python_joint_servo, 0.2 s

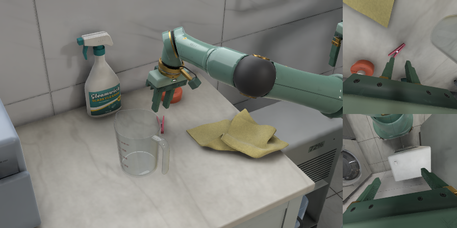R joints 137 13 -89 116 -95 102 -109, 377 6 935, 0 0 -100, 0 100 0, 110. L joints 7 116 -2 90 130 -83 35, 500 590 878, 10 17 -98, -17 97 15, 30. Torso joints 138. Camera -478 1116 1750, 67 -39 -63, -49 -87 1
right.servo_j([2.388, 0.219, -1.548, 2.029, -1.652, 1.784, -1.902])
right.gripper.move(0.110)
left.servo_j([0.117, 2.033, -0.037, 1.564, 2.273, -1.445, 0.610])
left.gripper.move(0.030)
torso.move(0.138)

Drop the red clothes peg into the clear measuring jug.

left.servo_j([0.086, 2.006, 0.012, 1.520, 2.325, -1.500, 0.469])
